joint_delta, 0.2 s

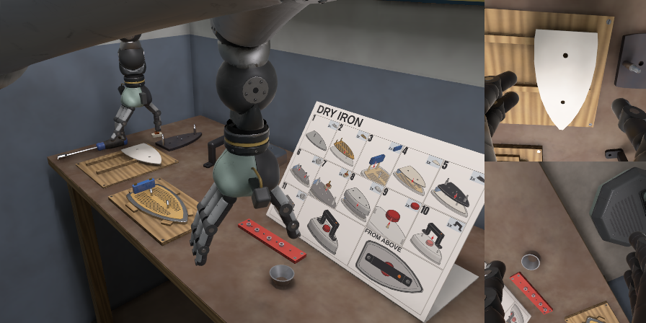R joints 123 62 -130 132 -72 4 1, 390 -303 189, 0 0 -100, -91 42 0, 126, tips 0 -75 145, 23 74 147, 0 74 147, -23 74 147. L joints 97 46 -124 70 -64 14 -65, 594 435 92, 0 0 -100, 100 -1 0, 100, tips 0 60 145, 23 -58 147, 0 -58 146, -23 -101 130. Torso joints 785. Base. Camera 61 -679 550, 59 69 -43, 76 -65 -1

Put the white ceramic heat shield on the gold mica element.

R500500500499500500500500i500500500m500500500r500500500 L481494503493513495508499t500500500i500500500m500500500r500498499 B500500500
